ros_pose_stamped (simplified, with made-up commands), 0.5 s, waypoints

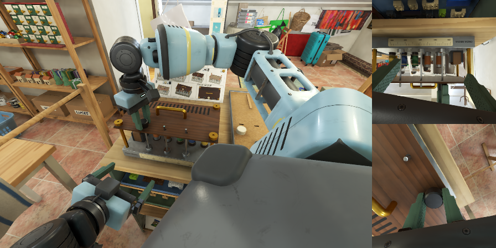R 496 -306 1007, 0 0 -100, -8 100 0, 28. L 411 -170 954, 33 -83 -45, 94 26 20, 110. Base. Head -55 40. Camera 161 -70 1324, 44 -63 -64, -82 -57 0
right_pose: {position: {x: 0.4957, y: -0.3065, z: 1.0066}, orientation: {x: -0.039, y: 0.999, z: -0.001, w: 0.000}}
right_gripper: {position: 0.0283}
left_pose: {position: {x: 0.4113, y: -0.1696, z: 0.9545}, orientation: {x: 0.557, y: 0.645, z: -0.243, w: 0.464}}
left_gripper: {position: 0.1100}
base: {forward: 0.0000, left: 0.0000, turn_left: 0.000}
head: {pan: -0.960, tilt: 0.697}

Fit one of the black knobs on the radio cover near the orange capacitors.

right_pose: {position: {x: 0.4957, y: -0.3065, z: 0.9980}, orientation: {x: -0.039, y: 0.999, z: 0.000, w: -0.002}}
right_gripper: {position: 0.0205}
base: {forward: 0.0001, left: 0.0000, turn_left: 0.000}
head: {pan: -0.958, tilt: 0.697}
